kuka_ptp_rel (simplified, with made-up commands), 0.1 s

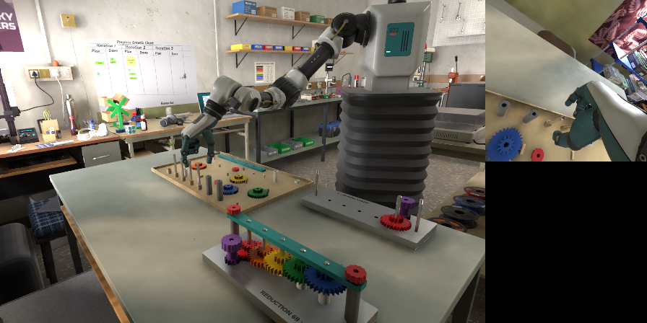R joints 25 40 67 12 -67 42, 492 -623 913, 0 0 -100, 60 -80 0, 33, tips 15 15 124, 15 83 126, 6 44 74, -10 40 66, -21 39 60. Torso joints 405. Base. Camera 1259 -332 1160, -93 -19 -30, -20 98 -3

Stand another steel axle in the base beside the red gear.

PTP_REL {A1 0.05, A2 -0.34, A3 -0.56, A4 -0.32, A5 0.54, A6 0.01}
GRIP(20.0)
SET_thumb({thumb_x 0.0, thumb_y 2.4, thumb_z -0.1})
SET_index({index_x 0.0, index_y -3.2, index_z 0.0})
